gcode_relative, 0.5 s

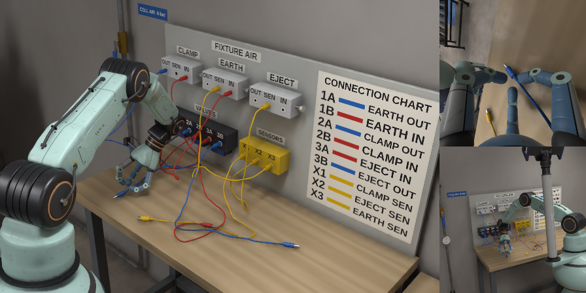R 393 295 30, -61 19 -77, 74 -23 -64, 21, tips 0 -19 133, 16 9 133, -16 9 133. Base. Camera -397 -860 880, 64 61 -46, 69 -72 0

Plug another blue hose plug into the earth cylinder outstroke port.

G91 G1 X10.1 Y-5.7 Z13.8
